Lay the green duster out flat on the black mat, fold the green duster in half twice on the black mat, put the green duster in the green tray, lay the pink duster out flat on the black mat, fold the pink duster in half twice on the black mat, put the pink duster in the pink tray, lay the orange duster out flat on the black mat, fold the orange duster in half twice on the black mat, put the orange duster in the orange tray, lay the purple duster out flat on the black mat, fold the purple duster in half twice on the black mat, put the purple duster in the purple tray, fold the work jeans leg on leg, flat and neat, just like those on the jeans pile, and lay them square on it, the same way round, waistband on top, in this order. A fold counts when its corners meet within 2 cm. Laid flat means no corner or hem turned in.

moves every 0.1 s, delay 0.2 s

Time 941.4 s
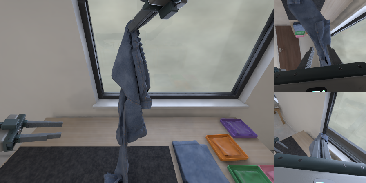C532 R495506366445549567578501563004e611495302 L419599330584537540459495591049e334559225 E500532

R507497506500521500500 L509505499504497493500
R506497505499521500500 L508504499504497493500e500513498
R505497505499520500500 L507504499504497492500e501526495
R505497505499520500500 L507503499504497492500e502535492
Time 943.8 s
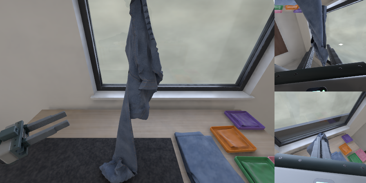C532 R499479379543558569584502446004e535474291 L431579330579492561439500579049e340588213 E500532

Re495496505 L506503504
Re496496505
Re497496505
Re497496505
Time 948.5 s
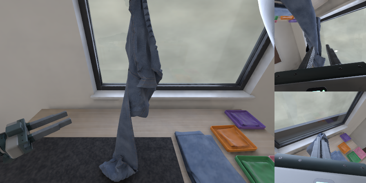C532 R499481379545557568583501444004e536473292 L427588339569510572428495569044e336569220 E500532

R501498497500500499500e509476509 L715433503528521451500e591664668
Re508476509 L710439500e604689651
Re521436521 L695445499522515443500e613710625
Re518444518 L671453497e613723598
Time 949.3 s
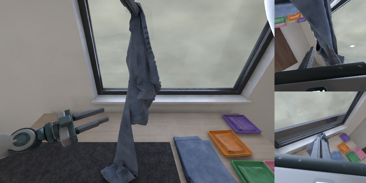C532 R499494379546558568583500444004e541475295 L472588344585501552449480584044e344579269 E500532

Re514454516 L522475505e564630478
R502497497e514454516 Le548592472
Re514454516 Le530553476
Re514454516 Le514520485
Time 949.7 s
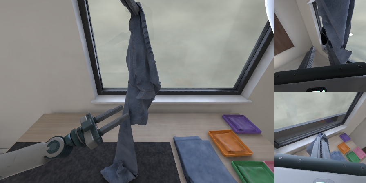C532 R499493379546558568583500444004e541475295 L488581343580471553444494582044e360615271 E500532

Re514454516 Le508506491
Re515454516 Le505501494
Re515454516 Le504499495
Re515454516 Le503498495
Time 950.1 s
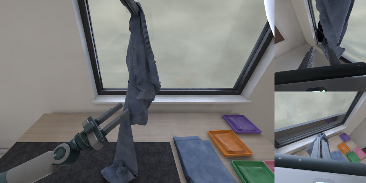C532 R499493379546558568583500444004e540475295 L486580345575465557439499580044e363620268 E500532

hold
hold
hold
hold
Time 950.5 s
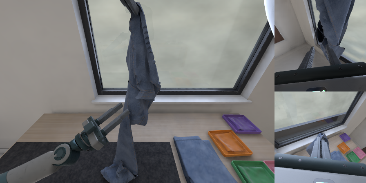C532 R499493379546558568583500444004e540475295 L487580344575465557439499580044e363620268 E500532

hold
hold
hold
hold
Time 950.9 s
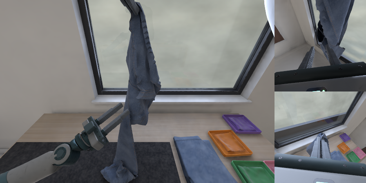C532 R499494379546558568583500444004e540475295 L487580344575465557439499580044e363620268 E500532

hold
hold
hold
hold
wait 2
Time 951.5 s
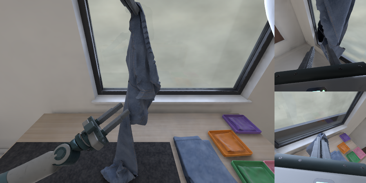C532 R499493379546558568583500444004e541475295 L487580344575465557439499580044e363620268 E500532

hold
L507496502500500500507
L514493508
L522489514
L526487519
L530487522
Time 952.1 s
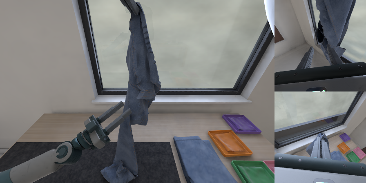C532 R499493379546558568583500444004e541475295 L490579347575465557439499580051e365619274 E500532

L532487523
L533487523
L532486521
L527487518
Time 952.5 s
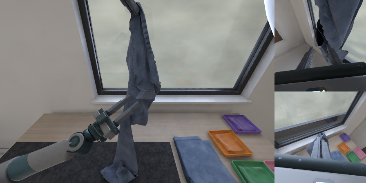C532 R499494379546558568583500444004e540475295 L499575354575465556440499580051e371616287 E500532

L522490513
L513493508
hold
L503498500
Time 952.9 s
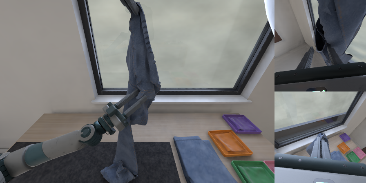C532 R499494379546558568583500444004e540475295 L506572360575465556439499580051e377613296 E500532

hold
L502499498
hold
L502499498500500500460
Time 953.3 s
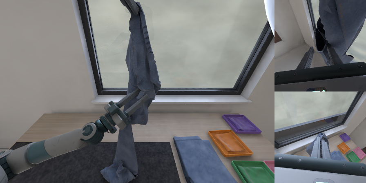C532 R498493379546558568583500444004e540475295 L506572360575465557439499580051e377612297 E500532

L502499498500500500460
L501498498500500500460
L501498498500500500494
L501498498500500500495
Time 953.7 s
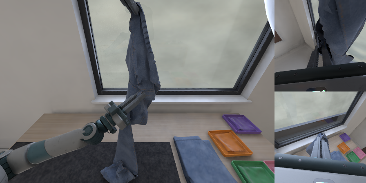C532 R499493379546558568583500444004e540475295 L506572360575465557439499580004e377612297 E500532

hold
hold
hold
hold
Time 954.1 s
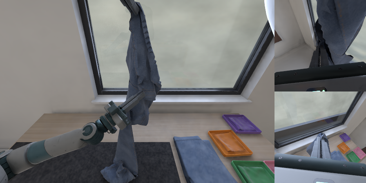C532 R499493379546558568583500444004e540475295 L506571360575465557439500580004e377612297 E500532

hold
hold
hold
hold
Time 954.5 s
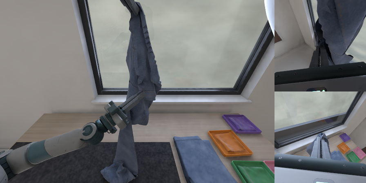C532 R499493379546558568583500444004e540475295 L506571360575465557439500580004e377612297 E500532

hold
hold
hold
R510501501502497499500 L497494498498500503500
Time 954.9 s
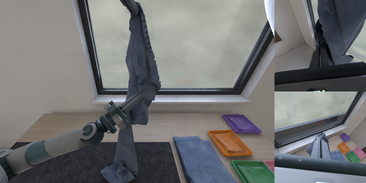C532 R499493379546558568583500444004e540475295 L506571360575465557439500580004e377612297 E500532

R518506504502494499500 L493489497496500506500
R528512508502490499500 L487483496493500510500
R534517510502488499500 L485480495491501513500
R532517510502488500500 L485480496491500513500
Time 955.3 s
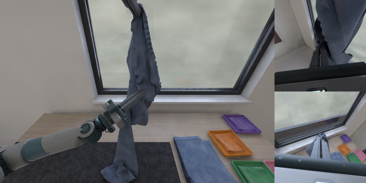C532 R503495381543556571586500448004e548474296 L504569360576470558439500580004e373603299 E500532

R527516507501490500500 L486483497492500511500e474425503
R521514505501491500500 L489485497493500510500e480426502
R518513504501492499500 L488486498494500509500e484421500
R516513505501492499500 L489486498494500508500
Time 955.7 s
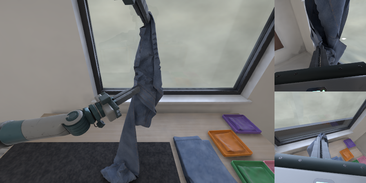C532 R511501384534555576591501459004e564475298 L499564359579486560440500580004e364578301 E500532

R516512505501492499500 L489486498494500508500
R516512505501492500500 L490486498494500508500
R515512504502492500500 L489485498495500508500
R513513504502492500500 L489485498494500509500
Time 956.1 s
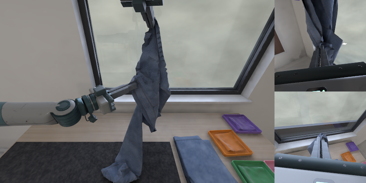C532 R516505387528555579594500467004e574476299 L496559359580496560440500580004e360552300 E500532

R512515504502492499500 L487483498494499509500e505413477
R511516504501492499500 L486482499494499509500e509415474
R510519503501491499500 L486481499493499510500e512417469
R507522504501489500500 L485479500492499511500
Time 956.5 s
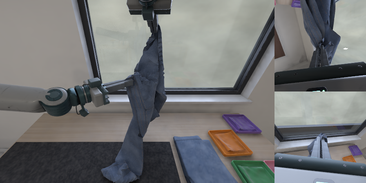C532 R519511389521553582597500475004e583479300 L492555358580507560440499580004e361526293 E500532

R505525504502488500500 L483476500491499513500
R503529504502486500500 L481474499490499514500
R501531503502485500500e531522509 L478472498490499515500
R500534501501484500500 L478470497489499515500
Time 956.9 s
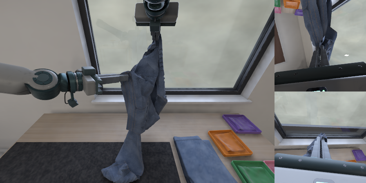C532 R521519391510552584599500488004e592484302 L486549359578522558440500580004e365502280 E500532

R500536500501484500500 L478469498489499516500
R499539498501484500500e532529508 L479469499489499516500e521461466
R500541498501484500500 L478469501489499516500
R500544498501483501500e532533507 L477470503489499516500e510485487
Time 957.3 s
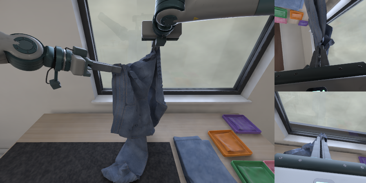C532 R520531392496552585600500505004e602492305 L480540358573541554441500580004e372484266 E500532

R499546499501483501500 L475469504489499516500e506493496
R499548499501483501500 L475468503489499515500e504498504
R498548498501484500500 L475466502489499515500e504501510
R498547497502484500500 L475465502489499515500e507502516
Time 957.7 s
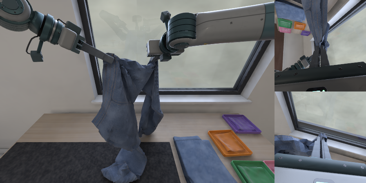C532 R520545392480551584597501522004e612503307 L472531360564560548440499580004e375480262 E500532

R498544497502484500500 L476466502489500515500e510502521
R499537497501486500500 L480471501491500512500e512501521
R499528498501489500500 L486477500493500509500
R500518498 L492485499496500506500e508499512
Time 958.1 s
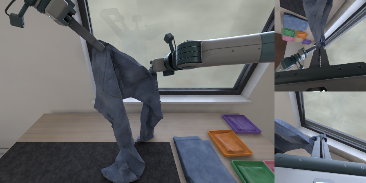C532 R519560392467550580592500539004e619514309 L464520361553575540440500580004e377481267 E500532

hold
hold
R502502499
hold
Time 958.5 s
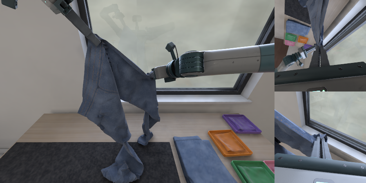C532 R518564392461549578590501544005e622518309 L463518361549579537440500580004e379480269 E500532

hold
hold
hold
R503502501499501499535
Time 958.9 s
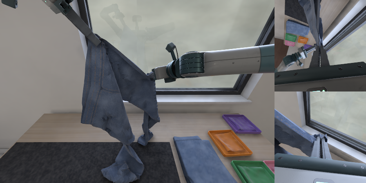C532 R518564392461549578589501545005e622518309 L463518361549579537440500580004e379480270 E500532

hold
hold
R501500499
hold
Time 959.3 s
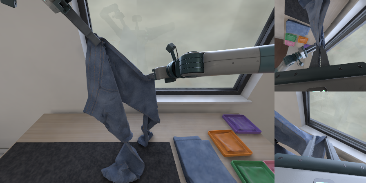C532 R519565392461550578590501544040e622518309 L462517361549579537440499580004e379480269 E500532

hold
hold
hold
R499498498
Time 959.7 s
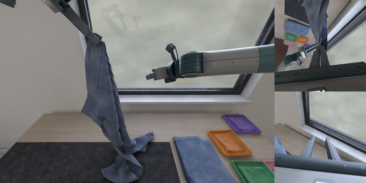C532 R519565392462550578590500544040e622518309 L462517361549579537440500580004e379480269 E500532

hold
hold
hold
hold
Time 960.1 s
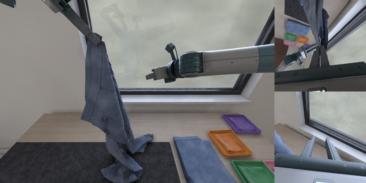C532 R518565392462550578590500544040e622518309 L462517361549579537440499580004e379480269 E500532

R507495491501500500510
R514490482
R523485471e523494477
R528483463
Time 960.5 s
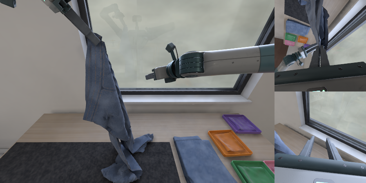C532 R520564390462550578590500544050e624518307 L462517361549579537440500580004e379480269 E500532

R530484458500498501500
R528488457501495502500
R523495462502490503500e540515462
R517501467503484504500
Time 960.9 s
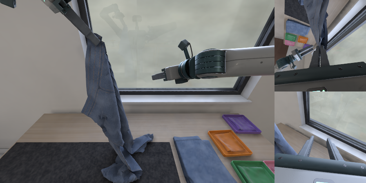C532 R529559379460549578589500545050e634517297 L462518361549579537440499580004e379480269 E500532

R513508471504480504500
R510512472504478505500
R509519473505478505500
R508523474505478506500
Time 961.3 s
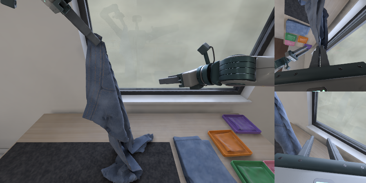C532 R533561370444544570579502561050e647525285 L462518361549579537440500580004e379480270 E500532

R506529475505478506500
R503531476505479506500
R502529480504483505500e506503488
R501523487503487504500e502502495
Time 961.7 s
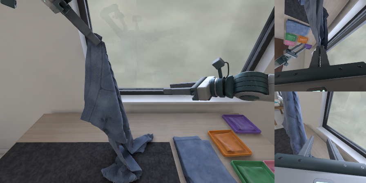C532 R535570362426537557562503579050e654534276 L462518361549579537440499580004e378480270 E500532

R500519493503491503500
R500517495503492502500e505530502
R499518494502492502500
R500518492502492502500
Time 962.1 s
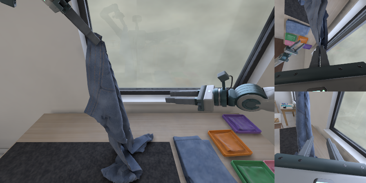C532 R536576360419532548552503586050e656537275 L462517361549579537440499580004e379480270 E500532

R500521492502492502500
R499525492503491503500e503547502
R499528492503490503500
R498528493503490503500
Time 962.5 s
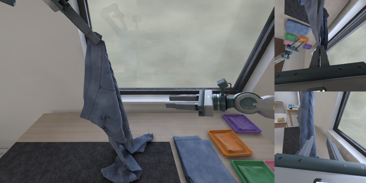C532 R536583358414530541544502590050e658551275 L462517361549579537440499580004e379480270 E500532

R498526494503491503500
R499520495502493502500
R499512496
R499505497501497501500
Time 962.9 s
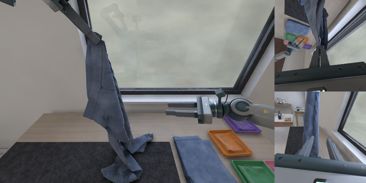C532 R535592356409526533535501594050e658564275 L462517361549579537440499580004e379480269 E500532

hold
hold
hold
hold
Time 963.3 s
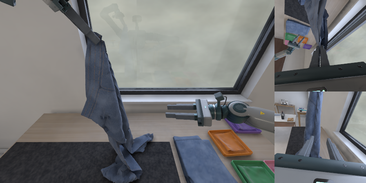C532 R535593356408525531532500595050e658566275 L462517361549579537440499580004e379480270 E500532

hold
hold
hold
hold
